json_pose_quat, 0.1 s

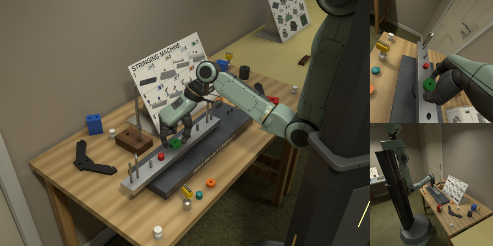R 317 336 107, 0 0 -100, -9 100 0, 26, tips 19 26 149, 20 88 150, 8 54 84, -14 51 74. Base. Camera -610 601 895, 77 -25 -59, -30 -95 1
{"arm": {"position": [0.317, 0.336, 0.107], "rotation": [0.001, -0.043, 0.999, 0.002], "gripper": 0.026, "thumb": [0.019, 0.026, 0.149], "index": [0.020, 0.088, 0.150], "middle": [0.008, 0.054, 0.084], "ring": [-0.014, 0.051, 0.074]}, "base": [0.000, 0.000, 0.000]}

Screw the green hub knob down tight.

{"arm": {"position": [0.316, 0.336, 0.107], "rotation": [0.002, -0.043, 0.999, 0.001], "gripper": 0.025, "thumb": [0.005, 0.027, 0.149], "index": [0.034, 0.085, 0.150], "middle": [0.008, 0.054, 0.083], "ring": [-0.013, 0.051, 0.074]}}
